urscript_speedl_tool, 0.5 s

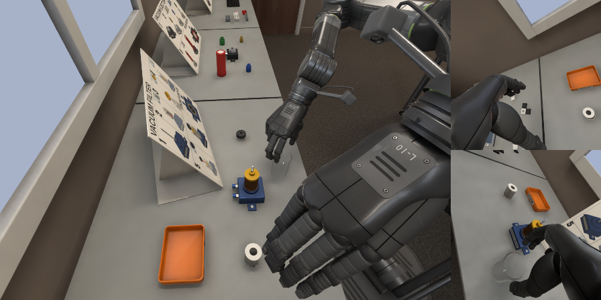R 147 500 449, 0 100 0, -71 -1 -70, 68, tips 15 5 125, 24 88 126, 6 88 125, -10 40 65, -22 39 59. L 95 257 112, 0 100 0, 91 0 42, 96, tips 15 12 123, 21 -106 124, 4 -106 125, -13 -107 122, -28 -104 102. Camera 1457, -2 74 67, 100 3 0

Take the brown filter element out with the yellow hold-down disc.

speedl(in_tool([-0.002, 0.014, -0.027, 0.00, 0.00, 0.00]), a=5) # right
rq_move(88) # right
set_thumb([0.000, 0.008, 0.000]) # right
set_index([0.000, -0.008, 0.000]) # right
set_middle([0.000, -0.008, 0.000]) # right
set_ring([0.000, 0.000, 0.000]) # right
set_little([0.000, 0.000, 0.000]) # right
speedl(in_tool([0.000, 0.000, 0.000, 0.00, 0.00, 0.00]), a=5) # left
rq_move(0) # left
set_thumb([0.000, 0.000, 0.000]) # left
set_index([0.000, 0.000, 0.000]) # left
set_middle([0.000, 0.000, 0.000]) # left
set_ring([0.000, 0.000, 0.000]) # left
set_little([0.000, 0.000, 0.000]) # left
